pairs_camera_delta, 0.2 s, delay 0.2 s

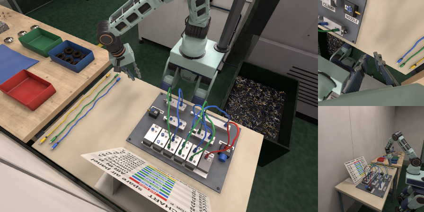R -120 -154 909, 27 41 87, -94 30 15, 22. Base. Camera 1651, 4 -57 -82

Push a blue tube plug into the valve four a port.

position x=-39 y=-7 z=+16 rotation rx=+13.3 ry=+2.4 rz=+10.7
